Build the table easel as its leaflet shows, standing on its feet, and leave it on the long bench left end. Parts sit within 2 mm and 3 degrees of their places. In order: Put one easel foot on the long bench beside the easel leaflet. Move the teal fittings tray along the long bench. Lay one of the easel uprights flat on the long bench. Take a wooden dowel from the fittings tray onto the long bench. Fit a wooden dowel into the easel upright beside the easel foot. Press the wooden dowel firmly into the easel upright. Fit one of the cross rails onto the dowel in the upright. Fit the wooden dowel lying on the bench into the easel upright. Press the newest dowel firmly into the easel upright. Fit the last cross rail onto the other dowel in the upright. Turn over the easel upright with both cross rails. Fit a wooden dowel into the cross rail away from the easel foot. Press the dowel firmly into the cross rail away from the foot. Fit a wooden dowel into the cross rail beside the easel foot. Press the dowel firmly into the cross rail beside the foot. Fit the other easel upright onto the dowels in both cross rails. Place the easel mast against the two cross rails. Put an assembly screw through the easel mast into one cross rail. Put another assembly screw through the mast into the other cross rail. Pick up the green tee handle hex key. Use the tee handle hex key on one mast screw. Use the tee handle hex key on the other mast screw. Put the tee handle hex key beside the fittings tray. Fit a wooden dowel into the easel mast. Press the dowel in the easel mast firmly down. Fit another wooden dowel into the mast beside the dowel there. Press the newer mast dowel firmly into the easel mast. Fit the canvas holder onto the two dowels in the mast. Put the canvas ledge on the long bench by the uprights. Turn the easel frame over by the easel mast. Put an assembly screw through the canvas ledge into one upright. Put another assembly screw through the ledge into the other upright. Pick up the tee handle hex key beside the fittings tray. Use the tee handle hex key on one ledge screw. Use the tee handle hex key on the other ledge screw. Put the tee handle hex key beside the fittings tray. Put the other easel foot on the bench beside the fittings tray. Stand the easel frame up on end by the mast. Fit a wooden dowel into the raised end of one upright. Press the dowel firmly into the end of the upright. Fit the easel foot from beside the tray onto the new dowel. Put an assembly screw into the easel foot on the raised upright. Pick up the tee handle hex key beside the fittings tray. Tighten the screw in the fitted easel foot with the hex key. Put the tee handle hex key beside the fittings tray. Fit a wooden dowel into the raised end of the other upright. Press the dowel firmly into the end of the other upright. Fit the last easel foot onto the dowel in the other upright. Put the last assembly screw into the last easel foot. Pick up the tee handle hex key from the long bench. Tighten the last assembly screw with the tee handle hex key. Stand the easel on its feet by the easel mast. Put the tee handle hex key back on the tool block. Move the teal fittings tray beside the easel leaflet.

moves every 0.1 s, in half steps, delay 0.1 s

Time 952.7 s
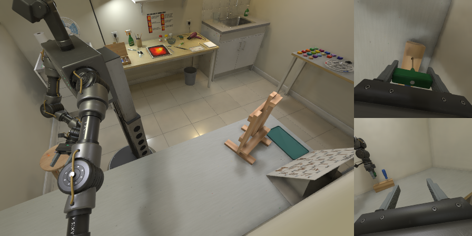C546 R339692350497500400400500503070e289677445 L434706245499600499538499407075e423619302

L500500500
hold
hold
L498506500
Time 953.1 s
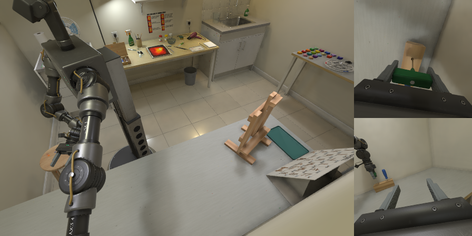C546 R339693350497500400400500503070e289678445 L434707245499600499538499407075e424620302

L498514500
L500526500
L500534500
L500538502502502500500
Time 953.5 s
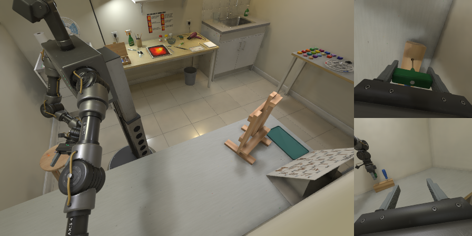C546 R339692350497500400400500503070e289678445 L434710245499600499538499407075e423621302

L500534502
L500530500500500500500
L500526498
L500518498
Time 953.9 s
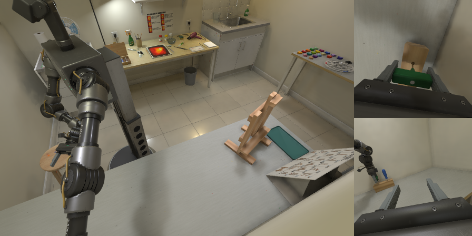C546 R339693350497500400400500503070e289678445 L434718245499600500537500407075e420627304

L500510500
hold
hold
hold
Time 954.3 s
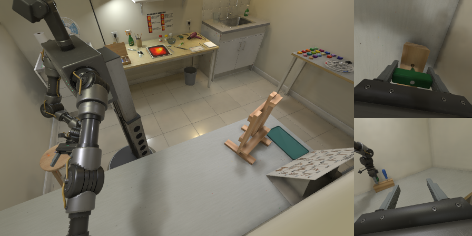C546 R339693350497500400400500503070e289678445 L434720245499600500537500407075e420628304

L500500500500500500518
hold
hold
hold
R493498507 L500494500
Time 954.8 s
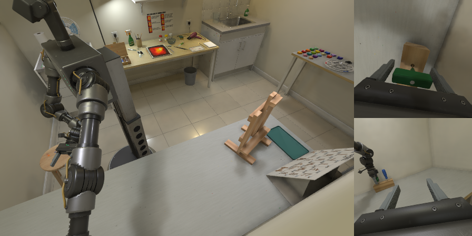C546 R339693350497500400400500503070e289678445 L434720245499600500537500407093e420628304

R479498517500502500500e489512528 L500484500e513482496
R455498535500506500500e475516548 L500466500e536460494
R427496556500510500500e460516574 L498446502e552442493
R406496573500512500500e446512588 L500430502e558436496
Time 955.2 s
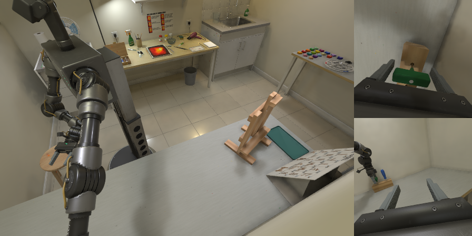C546 R335692353495500400400500505070e286679450 L434717245499600500537500407093e423625303

R397494577498514500500e444508598 L500426502e551440499
R393494576498514500500e446502600 L501426508
R392492572498514500500 L498430520500502500500
R396494571500514500500 L495438542500504502500
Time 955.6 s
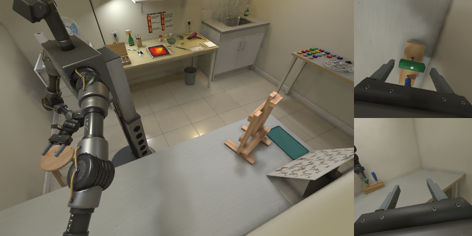C546 R315691367486501401401500514070e275681469 L434703245500600499537500407093e434612303

R405496568500512500500e458484590 L490446565500508502500
R406496569500512502500 L485452583498510502500
R402494572498514502500 L480454600498514502500
R396490573498514500500 L470452609497520504500
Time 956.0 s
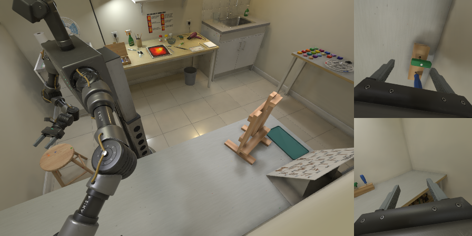C546 R295690381478501403403500522070e265677486 L432692256499600498533498406093e454604311

R389490574500514500500e448454574 L455456606495532505500
R387490573500514500500e449446572 L438462597493546507500
R387490575500514500500e454444573 L418470585488564508500
R389490578500514500500e462442575 L400472574486578510500
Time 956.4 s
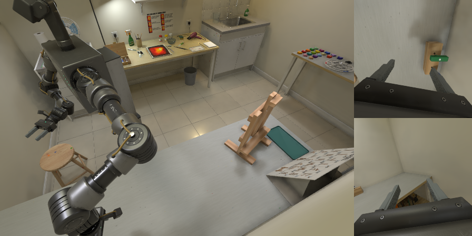C546 R271688397468500405405500532070e253665505 L422682279495600493508493401093e470599322

R390492580500514500500e469442570 L388476569484586509500
R395494579498514500500e474442564 L380480568482590509500
R408496571500514500500 L382482568482590511500
R424498560500512500500 L382482568484590511500
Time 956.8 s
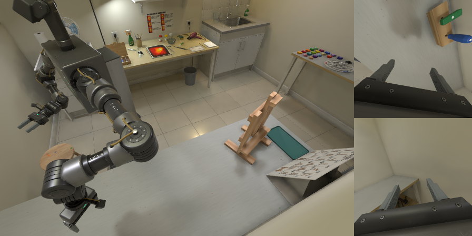C546 R250687413459500409409500541070e248654518 L400677292483598486453480414093e467599320

R451498538 L386480567484590511500
R474500518 L388480569484588511500
L386480569482590511500
R498500500500502500500 L386478569482588511500
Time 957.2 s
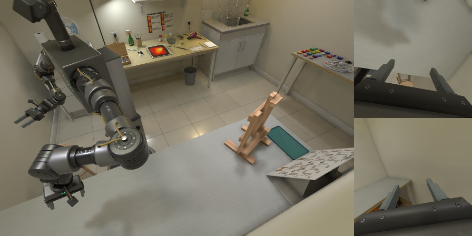C546 R241687420455500410410500545070e247650523 L378673306469594489414467460093e458601313

L390478568482586511500e424500458
L399478565484580509500
L424482549486562508500
L449488534491540505500
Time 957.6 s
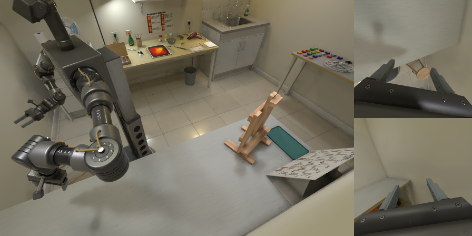C546 R241687420455500411411500545070e247651522 L359670317460592497409460511093e446601307

L476494518497520504500
L493498507
hold
hold
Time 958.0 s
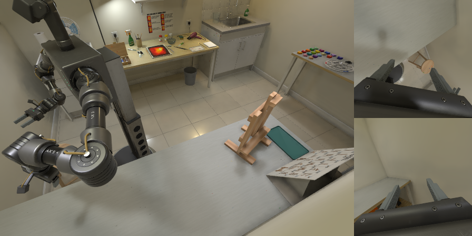C546 R241687420455500411411500545070e247651522 L352668321458591502414459530093e440601304

hold
hold
B496500499
B491500499
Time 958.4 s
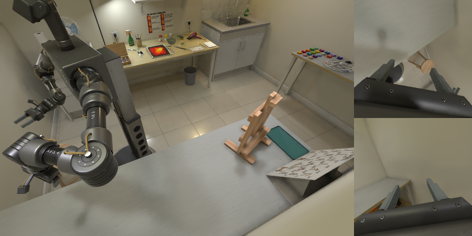C546 R241687420455500411411500545070e247651522 L352668321457590502414459529093e440601304

B486500499
B482500499
B477500499
B473500498
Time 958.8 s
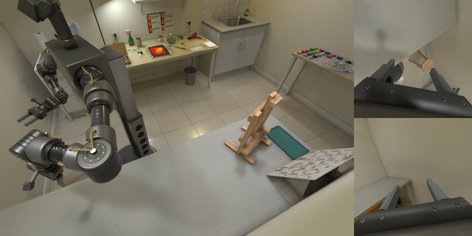C546 R245687424454500411411500546070e251651527 L356668325457590502414459529093e444601308

B468500497
B464500497
B460500497
B456500497
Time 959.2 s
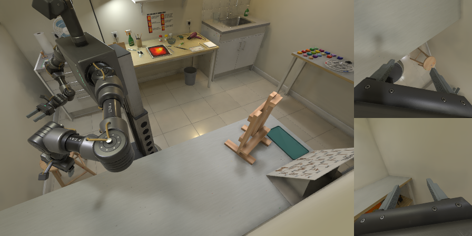C546 R255687434454500411411500546070e262651537 L365668334458591503414459530093e453601317

B452500496
B449500496
B446500495
B442500495
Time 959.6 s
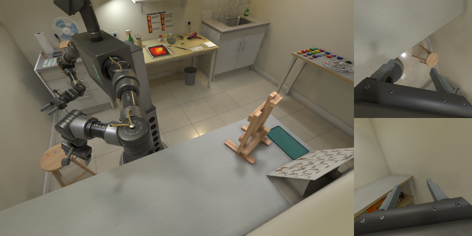C546 R270687449453500412412500547070e278651552 L379668349457590503414459531093e466601330

B439500495
B437500495
B434501494
B432501494
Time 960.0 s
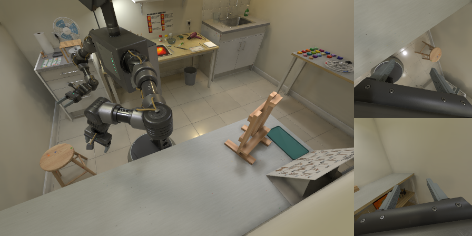C546 R292687471451500413413500549070e305651577 L400668369458590504415459532093e489601351

B429500496
B430500497
B428501494
B426501493
